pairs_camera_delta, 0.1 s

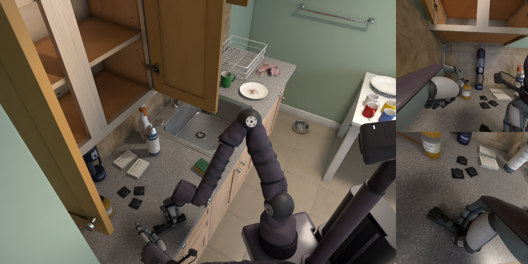R -118 403 1240, 2 92 39, -53 -32 79, 20, tips 16 23 139, 21 59 140, 4 58 140, -12 56 136, -28 56 121. L -169 392 1044, -25 -18 95, 83 46 31, 0, tips 35 -89 106, 30 -117 140, 5 -32 67, -9 -27 65, -22 -30 57. Camera 2095, 1 -71 -70

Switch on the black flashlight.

R: position x=+0 y=-21 z=-15 rotation rx=+2.2 ry=-2.0 rz=-1.8 grip=-15 thumb thumb_x=+0 thumb_y=+35 thumb_z=-12 index index_x=-1 index_y=-19 index_z=-7 middle middle_x=+1 middle_y=-10 middle_z=-4 ring ring_x=+1 ring_y=-6 ring_z=-2 little little_x=+0 little_y=+0 little_z=+0 | L: position x=+9 y=-4 z=+11 rotation rx=+0.0 ry=-0.3 rz=+0.0 thumb thumb_x=-1 thumb_y=+0 thumb_z=+0 index index_x=+0 index_y=+0 index_z=+0 middle middle_x=+0 middle_y=+0 middle_z=+0 ring ring_x=+0 ring_y=+0 ring_z=-2 little little_x=+0 little_y=+0 little_z=+0
